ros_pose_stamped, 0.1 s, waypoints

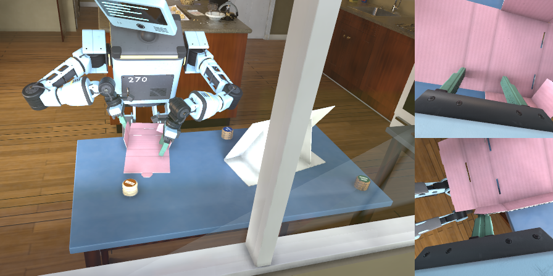R 330 -128 29, 5 34 -94, 99 -14 0, 0. L 517 16 16, -5 -34 -94, -99 15 0, 80. Base. Camera 1790 -167 882, -81 25 -53, 24 97 8
right_pose: {position: {x: 0.3305, y: -0.1283, z: 0.0290}, orientation: {x: -0.743, y: -0.646, z: -0.132, w: 0.113}}
right_gripper: {position: 0.0000}
left_pose: {position: {x: 0.5170, y: 0.0164, z: 0.0163}, orientation: {x: 0.640, y: -0.747, z: 0.116, w: 0.134}}
left_gripper: {position: 0.0799}
base: {forward: 0.0000, left: 0.0000, turn_left: 0.000}

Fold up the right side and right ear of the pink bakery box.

right_pose: {position: {x: 0.3285, y: -0.1196, z: 0.0310}, orientation: {x: -0.748, y: -0.649, z: -0.103, w: 0.087}}
right_gripper: {position: 0.0001}
left_pose: {position: {x: 0.5159, y: 0.0157, z: 0.0084}, orientation: {x: 0.639, y: -0.749, z: 0.113, w: 0.135}}
left_gripper: {position: 0.0800}
base: {forward: -0.0003, left: 0.0000, turn_left: 0.000}
